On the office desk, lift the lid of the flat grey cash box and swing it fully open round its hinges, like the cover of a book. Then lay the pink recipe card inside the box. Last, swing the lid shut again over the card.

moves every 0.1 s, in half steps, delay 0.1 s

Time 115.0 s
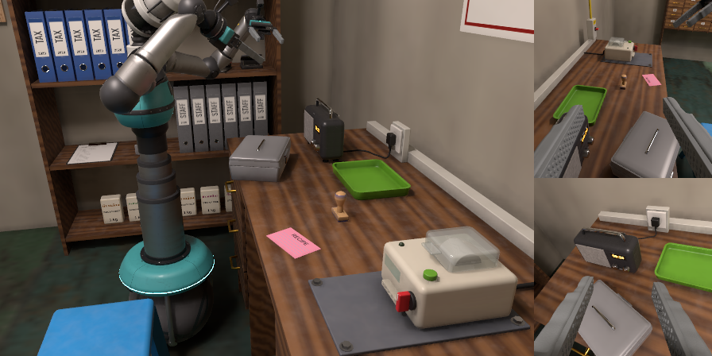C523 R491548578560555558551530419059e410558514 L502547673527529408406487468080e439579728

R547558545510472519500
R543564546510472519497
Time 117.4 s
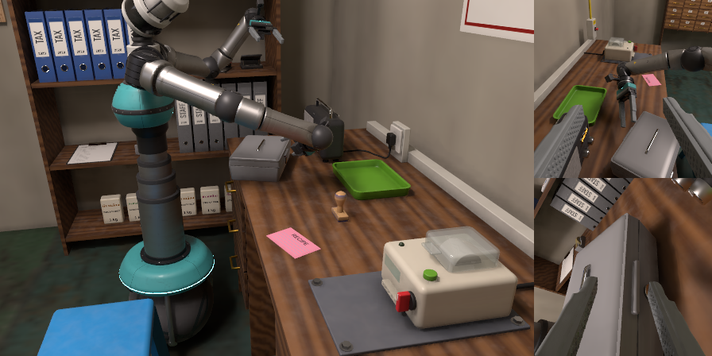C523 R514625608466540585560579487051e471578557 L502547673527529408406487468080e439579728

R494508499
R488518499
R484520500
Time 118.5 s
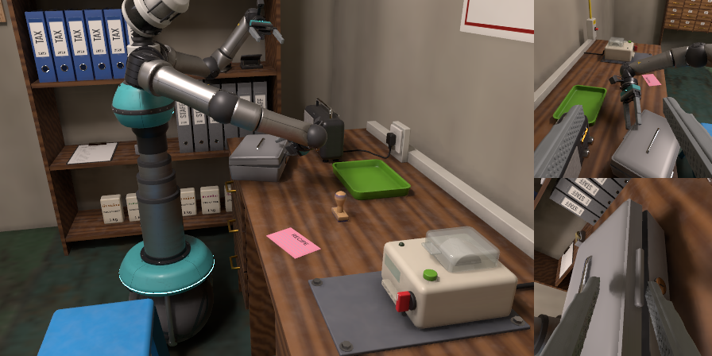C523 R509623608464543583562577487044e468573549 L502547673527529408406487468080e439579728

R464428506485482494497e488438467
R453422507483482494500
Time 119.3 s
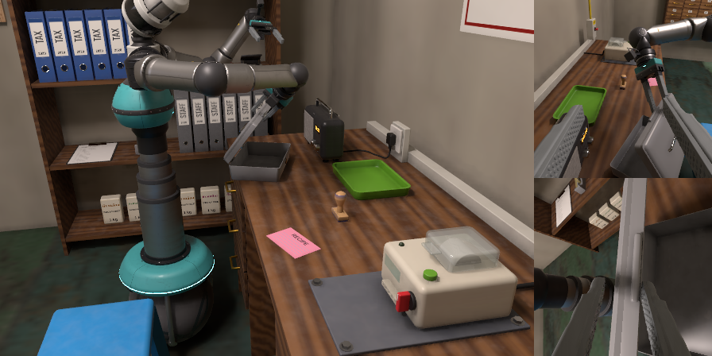C523 R485597613451566557573567484033e460553537 L502547673527528408406487468080e439579728

R407494516479482494497e489476491
R411502516479484496500e496478498
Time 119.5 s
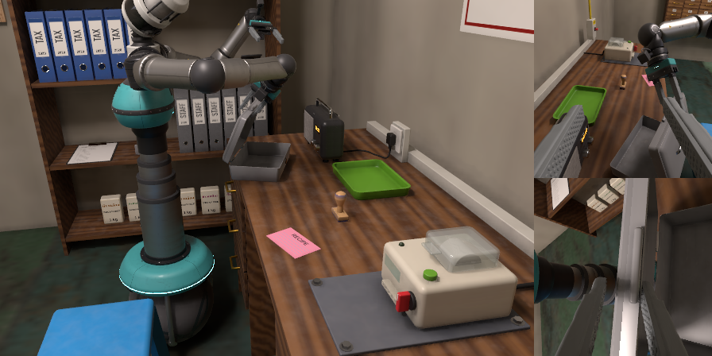C523 R478596614450570551575565484033e460552536 L502547673527528408406487468080e439579728

R417510515481486496509e500484502
R433516513483488496500e507488509
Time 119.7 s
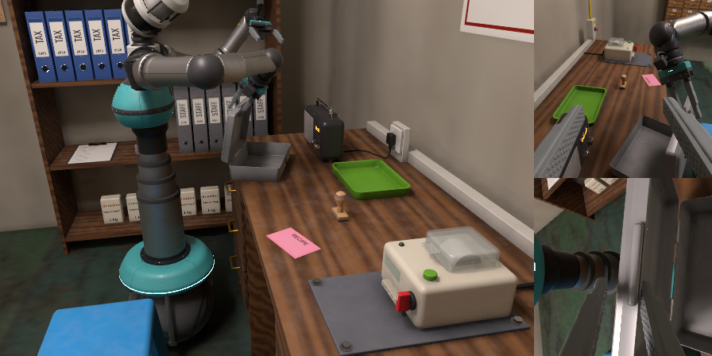C523 R468596616449575542577562484030e459549536 L502547673527528408406487468080e439579728

R449520510488490497513
R467516508492492499500
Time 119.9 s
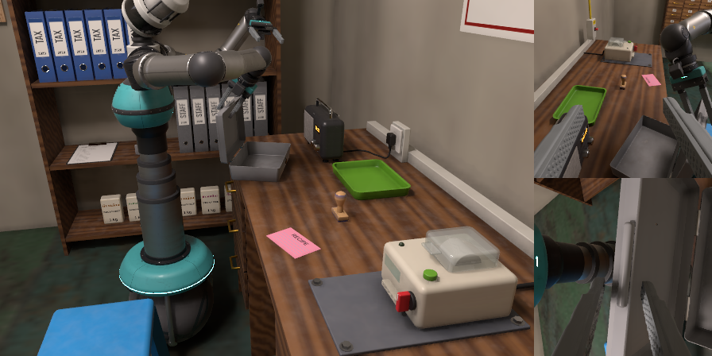C523 R460598617449579534579559483039e460548536 L502547673527528408406487468080e439579728

R480508504494496499500
R490504501
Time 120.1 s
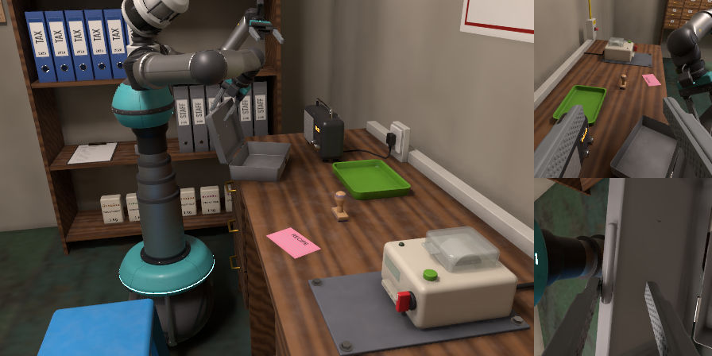C523 R456600618448580530580558484045e461548538 L502547673527528408406487468080e439579728

hold
R500500500
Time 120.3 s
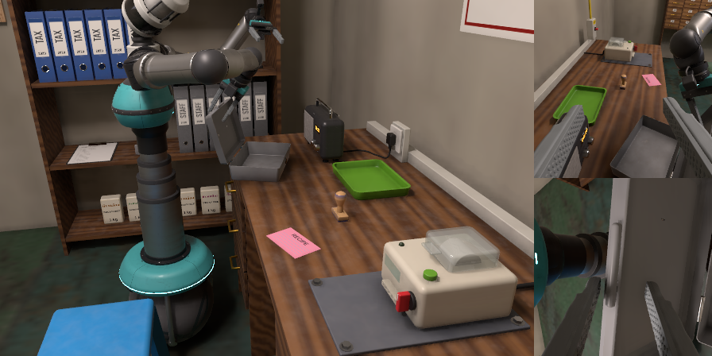C523 R455600618448581529580557483045e461547538 L502547673527529408406487468080e439579728

hold
R500498500500500500505
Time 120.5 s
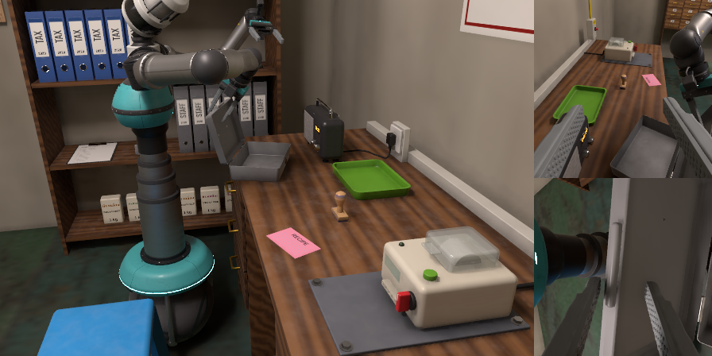C523 R455600618448581529580557483045e461547538 L502547673527529408406487468080e439579728

R502494500
R506488499500500500504
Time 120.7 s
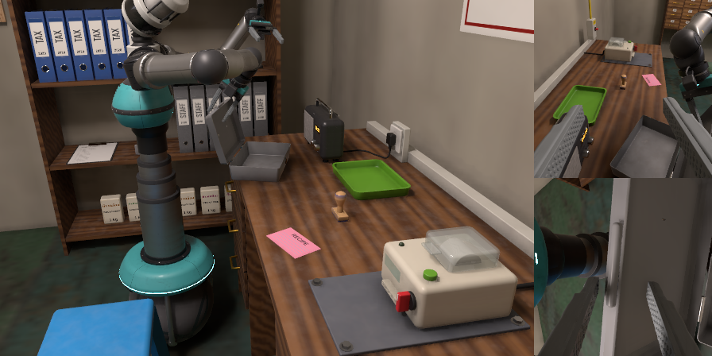C523 R455600618448581529580557483050e461547538 L502547673527529408406487468080e439579728

R514474496
R521460492
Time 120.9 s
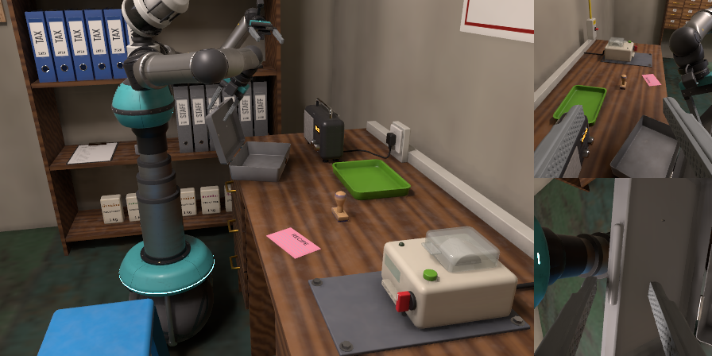C523 R456598618448581529580557483052e461547538 L502547673527529408406487468080e439579728

R530452483500502500500
R537452470498508498503
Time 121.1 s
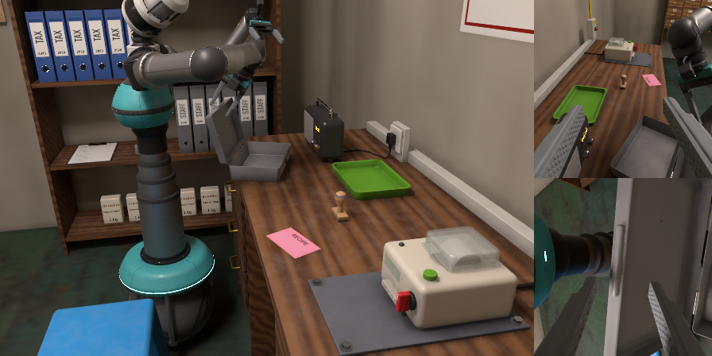C523 R459592616449581529580557483052e460545538 L502547673527528408406487468080e439579728

R539466449494516497500
R539482433491524495503
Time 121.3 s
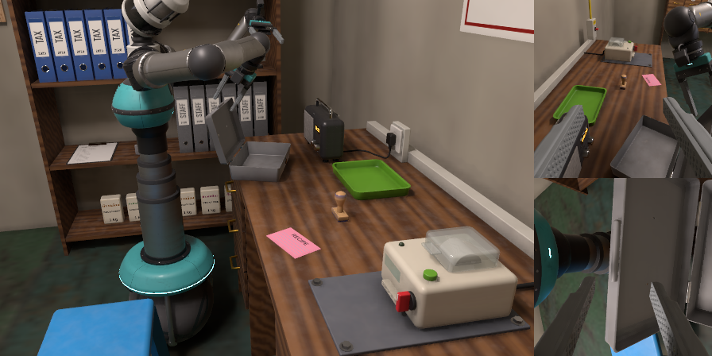C523 R463589613450581530580556479055e459544537 L502547673527528408406487468080e439579728

R538496423491530493500
R537504419491534491500e443508454
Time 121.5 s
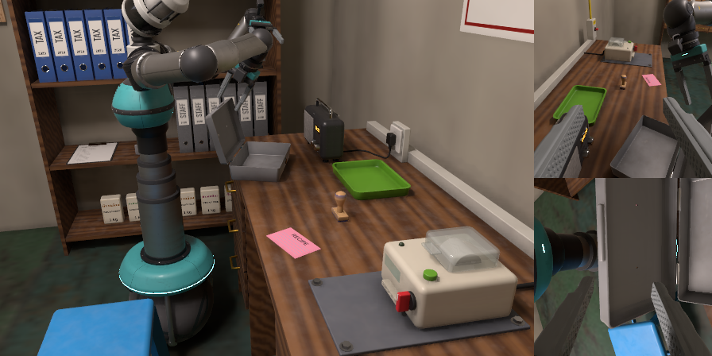C523 R468587603457584533578553467058e452545530 L502547673527528408406487468080e439579728

R535508418489534491500
R535510418489534491505
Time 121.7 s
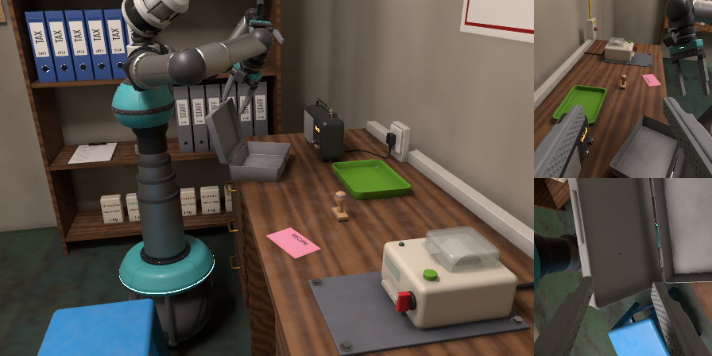C523 R471588596462586535575550458058e449545528 L502547673527528408406487468080e439579728

R535512420489534491500
R534514422489534491500
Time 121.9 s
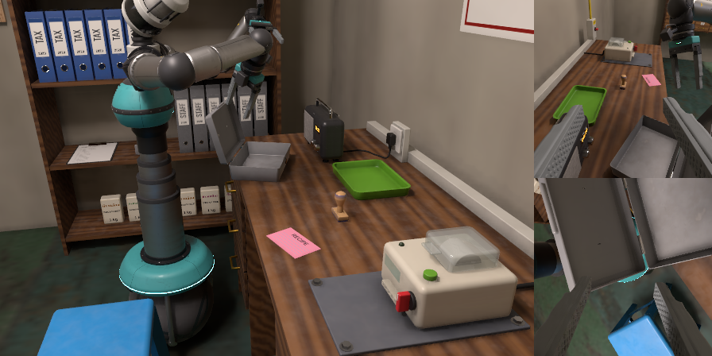C523 R476589585472589536569545444063e441548522 L502547673527528408406487468080e439579728

R532516428489534493500
R531516432489536493505
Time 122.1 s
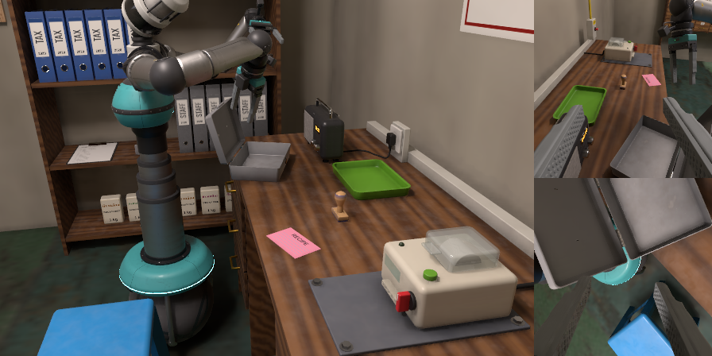C523 R478591579477590536565542436063e438549521 L502547673527528408406487468080e439579728

R529518430487534491500
R528520428487534491500
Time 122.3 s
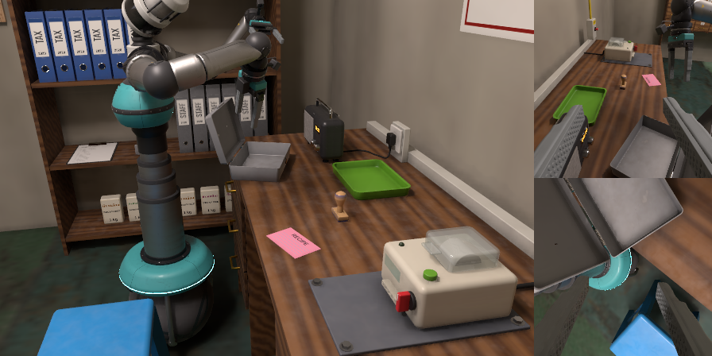C523 R482593570486593534554536424068e433552518 L502547673527528408406487468080e439579728

R527522433489534491500
R527526435489534491504
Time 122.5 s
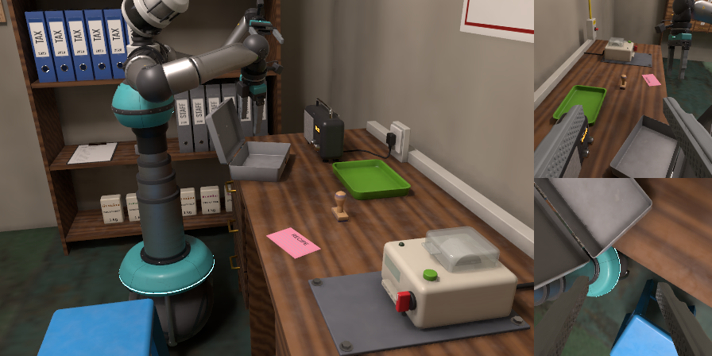C523 R485595562493595532545531416068e429554517 L502547673527528408406487468080e439579728

R527526435489534491500
R527526435489534491500
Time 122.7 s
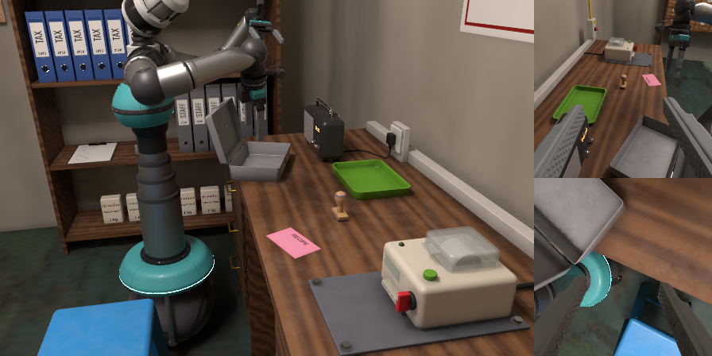C523 R488598555500596529535527410072e426555516 L502547673527528408406487468080e439579728

R525528435489534491500
R523528437489534491504
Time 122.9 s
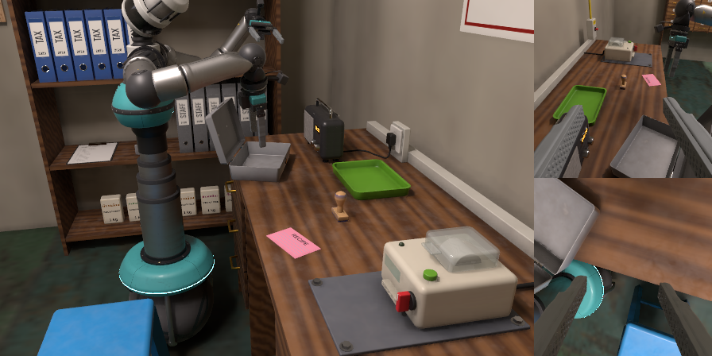C523 R491600550505597526527523406072e425556516 L502547673527529408406487468080e439579728

R523530439489534491500
R525532439489536491500
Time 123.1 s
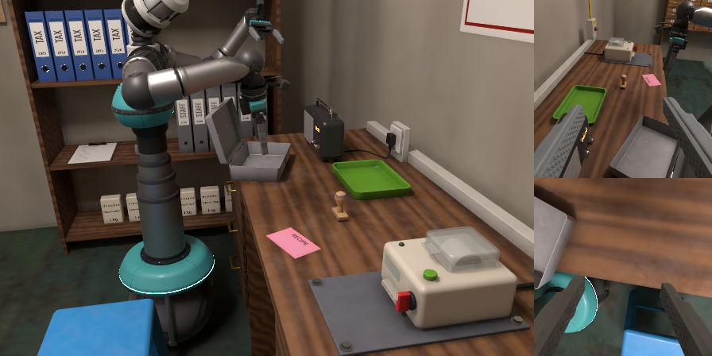C523 R493603543511597521515519403076e422557515 L502547673527529408406487468080e439579728

R525532437489536491500
R523532437489534491503
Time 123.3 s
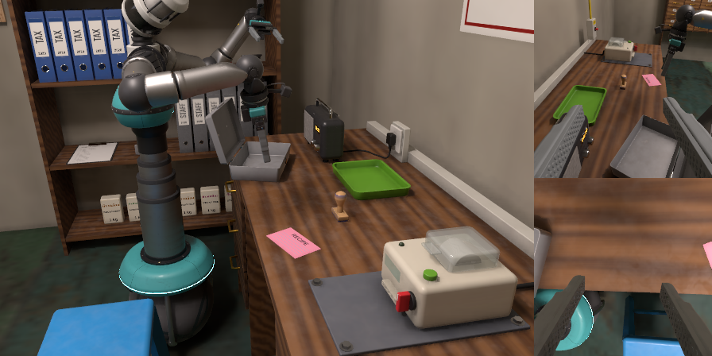C523 R496607537516597515502515401076e421557515 L502547673527529408406487468080e439579728

R522534441489534491500
R520534443489534491500e494510501
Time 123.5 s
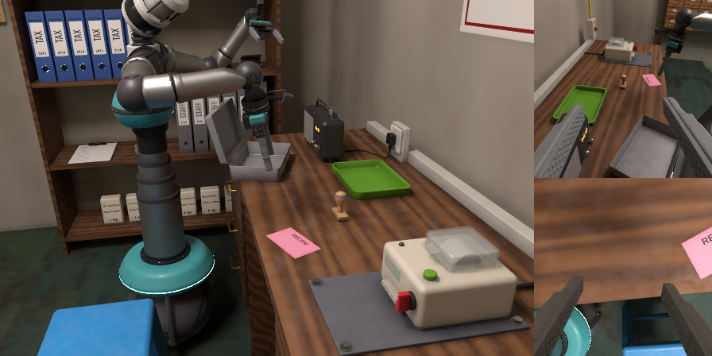C523 R498610530521597509490511401079e419558515 L502547673527529408406487468080e439579728

R520532443489534491500e498508502
R522532443491534491500e502504502
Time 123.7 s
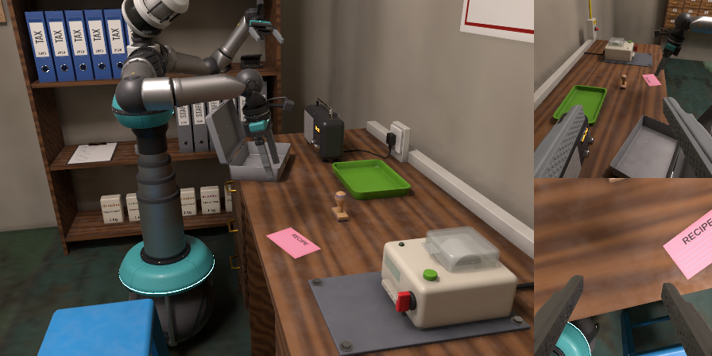C523 R500614524525597502478508403079e419559515 L502547673527529408406487468080e439579728

R522532443491534491500e504500504
R518534444489534491500e506502501
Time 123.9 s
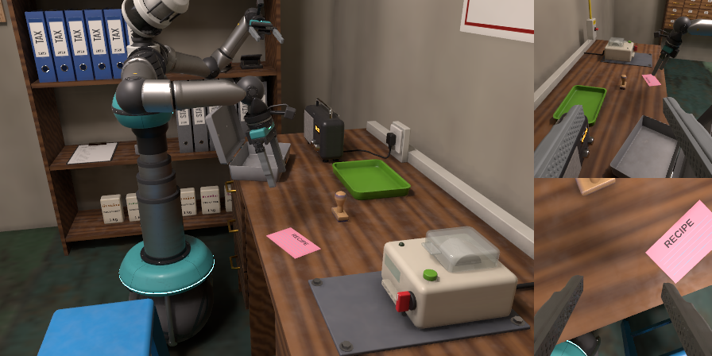C523 R503618518527596496466506406079e419559515 L502547673527529408406487468080e440579728

R516536446489534491500
R514538446489536491500
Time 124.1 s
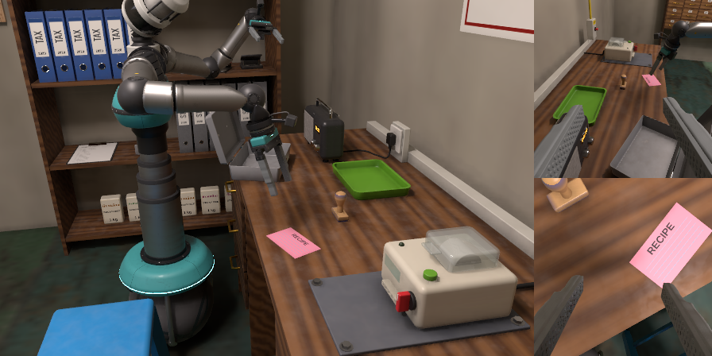C523 R505621512529595488454503411079e420559515 L502547673527529408406487468080e439579728

R514538446489536491500
R514538448489534491500
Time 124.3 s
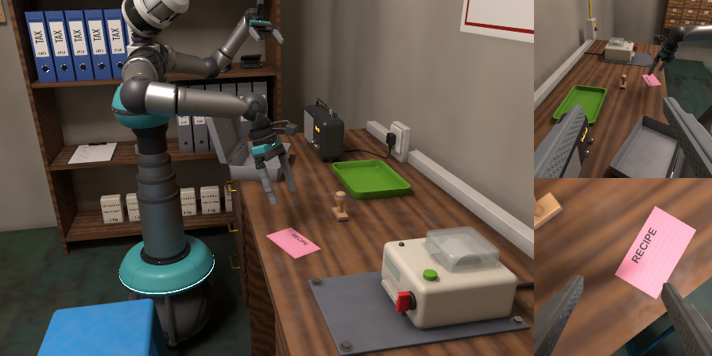C523 R506626506530593481443502418079e421559515 L502547673527529408406487468080e439579728

R514540448489534493500
R516540448489534493500
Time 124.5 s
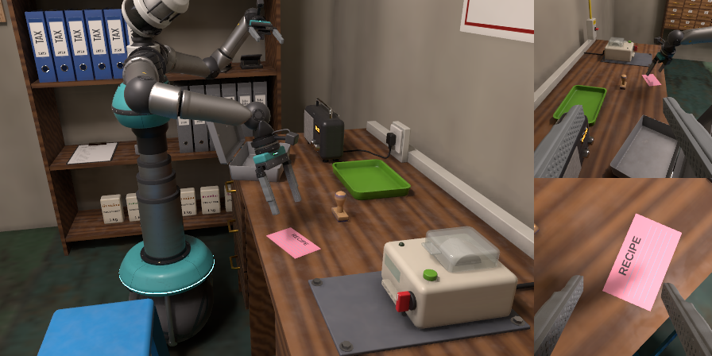C523 R508630500530592473433501426079e424559515 L502547673527529408406487468080e439579728

R515538450489532491500
R511534455491530491500
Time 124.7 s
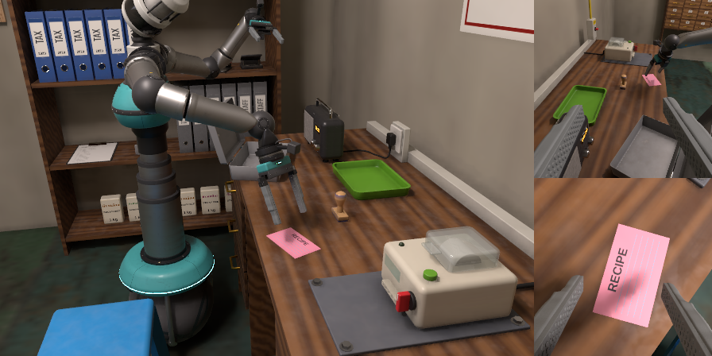C523 R510634495529590466424500435079e428559517 L502547673527529408406487468080e439579728

R508526467493524495500
R506516479494516497500
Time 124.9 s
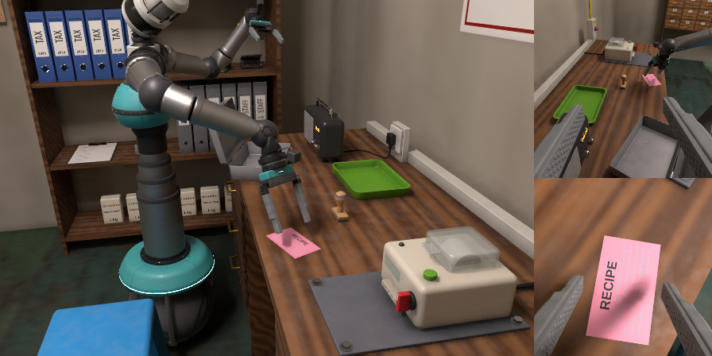C523 R511638490527588460417500444079e431559518 L502547673527529408406487468080e439579728

R503508490
hold
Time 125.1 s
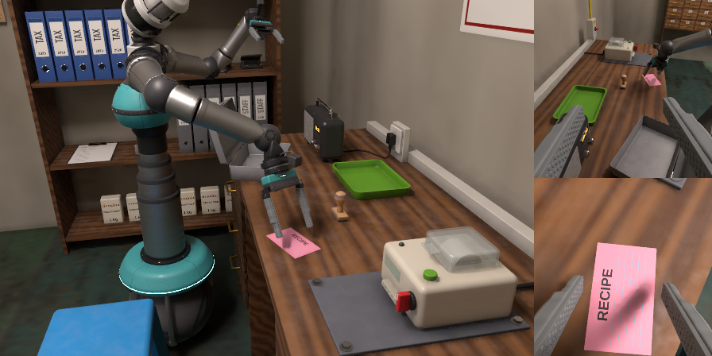C523 R512639488526587457415500448079e434560519 L502547673527529408406487468080e439579728

hold
hold
R498506500
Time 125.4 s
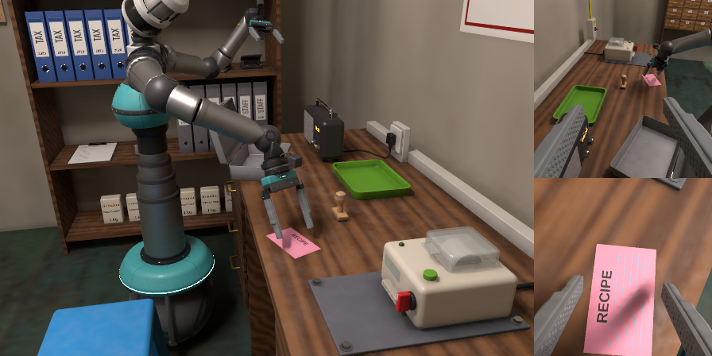C523 R512639488526587457415500448079e434560519 L502547673527529408406487468080e439579728

R496514500
R496520500
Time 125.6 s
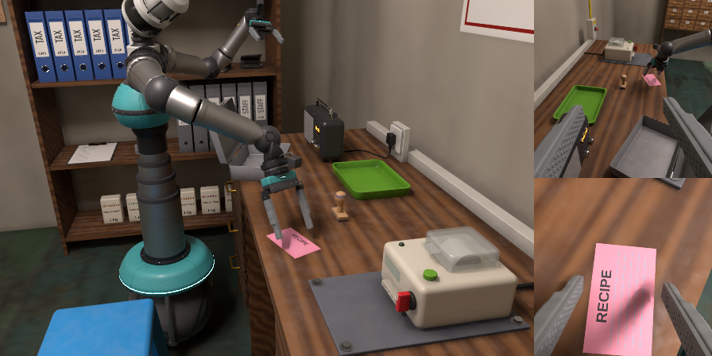C523 R511640488526587457415500448079e434560519 L502547673527529408406487468080e439579728

R498524502500502500500
R498524502
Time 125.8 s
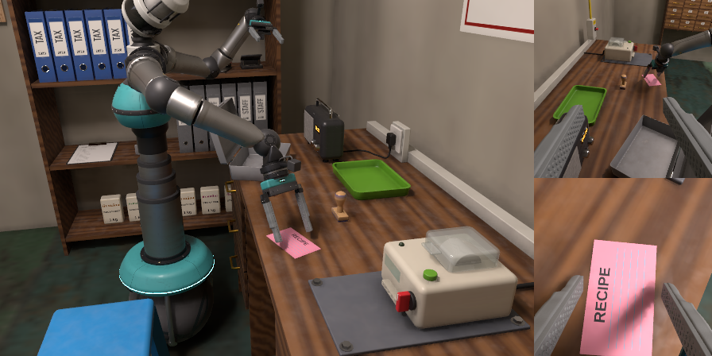C523 R511643488526587457414500448079e436561519 L502547673527529408406487468080e439579728

R498520502
R500514502
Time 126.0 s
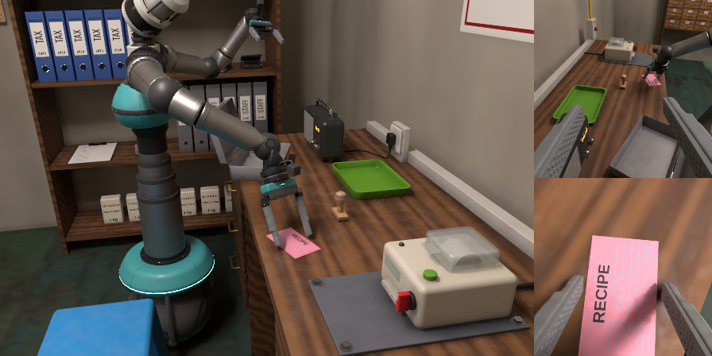C523 R511646489526587457414500448079e436561520 L502547673527529408406487468080e439579728

R500510500
hold
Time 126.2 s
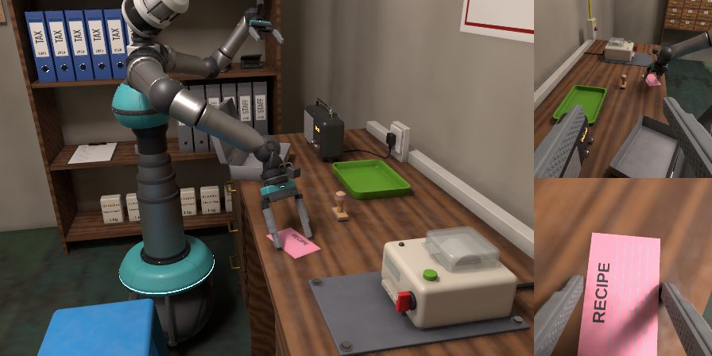C523 R511646489526587457414500448079e437561520 L502547673527529408406487468080e439579728

hold
R500504500502500500497
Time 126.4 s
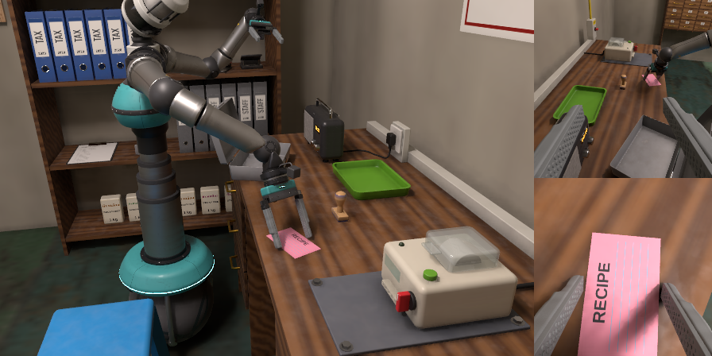C523 R511646489526586457414500448079e437561520 L502547674527528408406487468080e439579728

hold
R500504500500500500497
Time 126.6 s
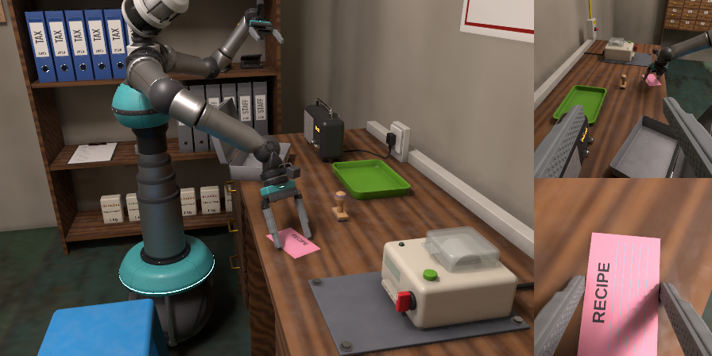C523 R511646489526587457414500449076e437561520 L502547674527528408406487468080e439579728

hold
R500502502500498500497
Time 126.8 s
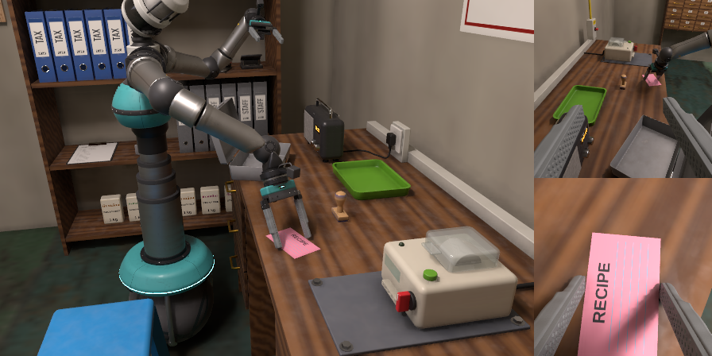C523 R511646489526586457414500449076e437561520 L502547674527528408406487468080e439579728

R500492502
R500480502
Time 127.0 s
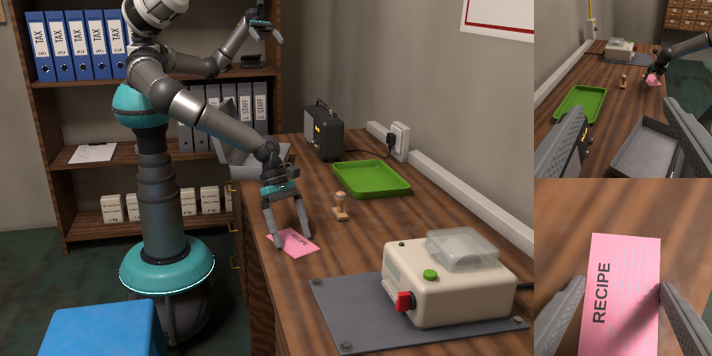C523 R511646489526587457415500448075e436561520 L502547673527529408406487468080e439579728

R500462500
R500452500
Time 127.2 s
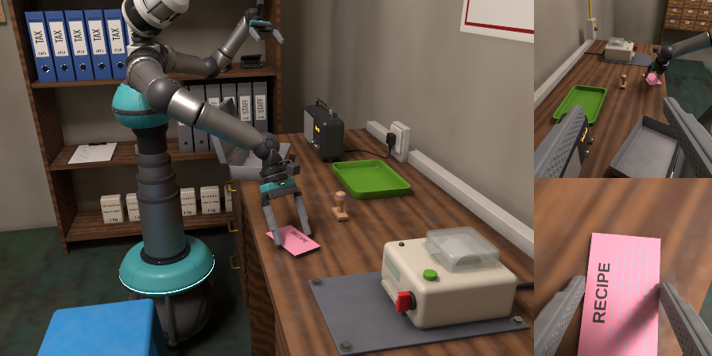C523 R511644489526587457415500448075e435561519 L502547673527529408406487468080e439579728

R500456498
R500468500
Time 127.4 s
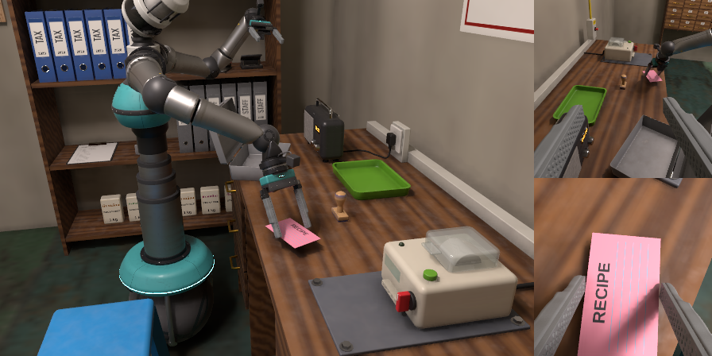C523 R511638489526587457415500448075e433560518 L502547673527529408406487468080e439579728

R500484500
hold
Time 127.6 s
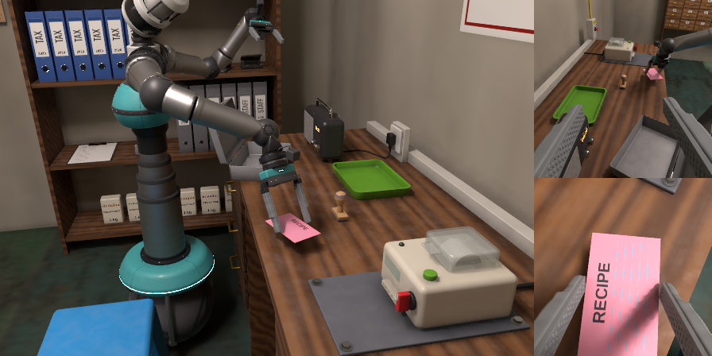C523 R511635489526587457415500448075e432559518 L502547673527528408406487468080e439579728

hold
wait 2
R501492508500496500500
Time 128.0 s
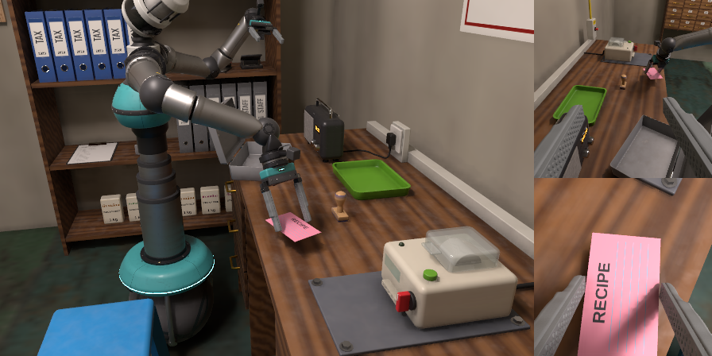C523 R511635489526587457415500448075e432559518 L502547673527529408406487468080e439579728

R502484518500488500500
R501472532500478502500
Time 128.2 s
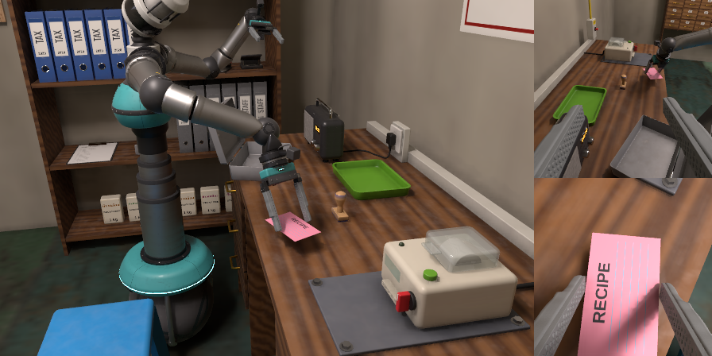C523 R511635489526587458415500447075e431559518 L502547673527529408406487468080e439579728

R501462546500470502500
R504456556500466502500
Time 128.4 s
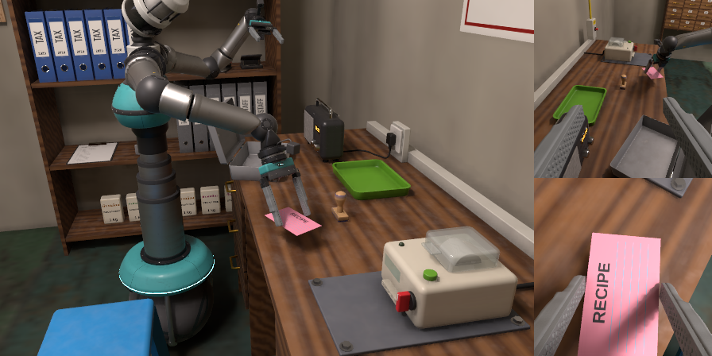C523 R511631494530587461421499438075e427559516 L502547673527529408406487468080e439579728

R503458560500464502500
R503462562500462502500
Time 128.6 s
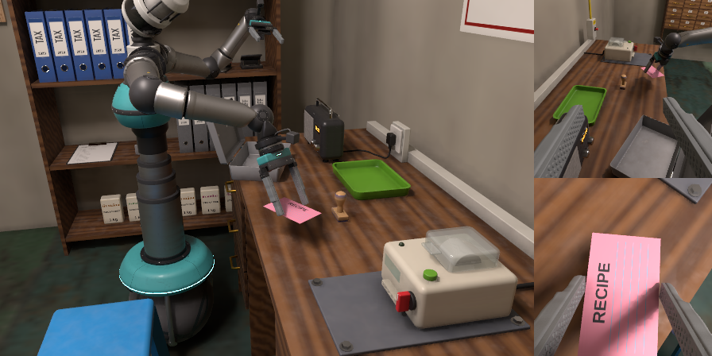C523 R511626500535587465430499429075e424559516 L502547673527528408406487468080e439579728

R499464564500462502500
R499468566500462504500
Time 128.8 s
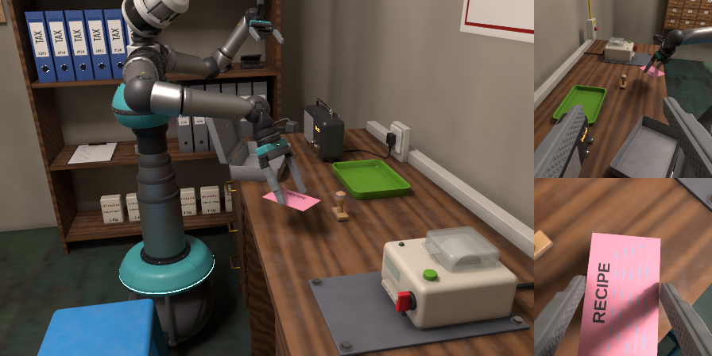C523 R511622507539587470441498419075e421559515 L502547673527529408406487468080e439579728

R497470569500462504500
R498472571500462502500
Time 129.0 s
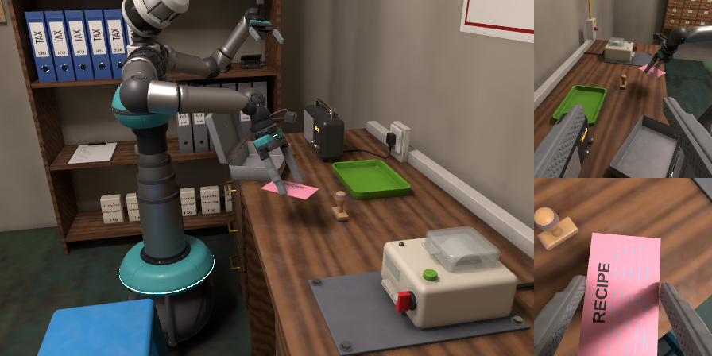C523 R511619512541588474450498413075e421559515 L502547673527528408406487468080e439579728

R496478573502464502500
R496482575502464502500
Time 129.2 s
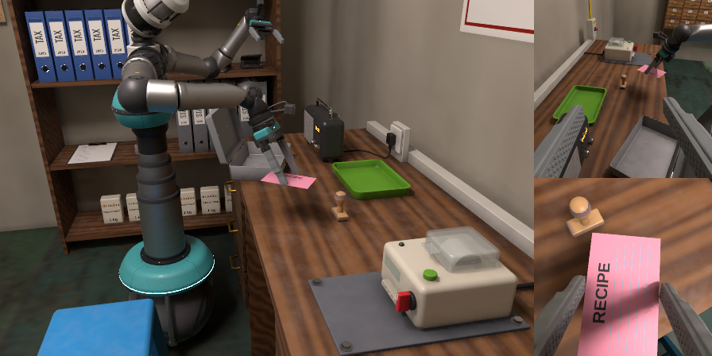C523 R511616520544588480463497407075e419559515 L502547673527529408406487468080e439579728

R494484577500462504500
R493486579500462504500
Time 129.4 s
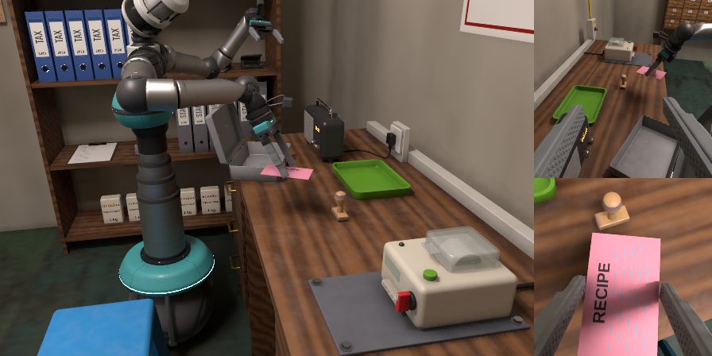C523 R510613530545588488479497402075e419558515 L502547673527529408406487468080e439579728

R493488581500462502500
R491494581500462502500
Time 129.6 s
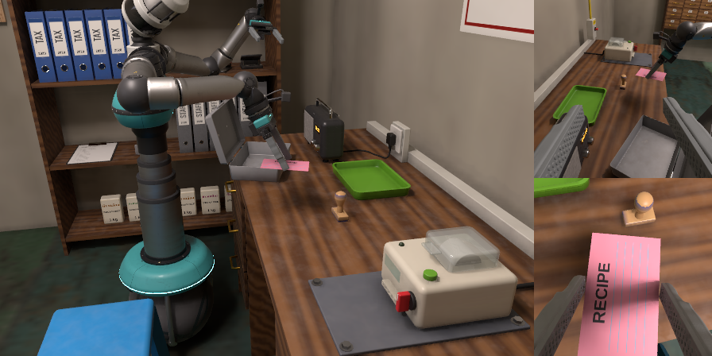C523 R509612537545589493490497401075e420558515 L502547673527529408406487468080e439579728

R487500582500464502500
R485502582500464502500
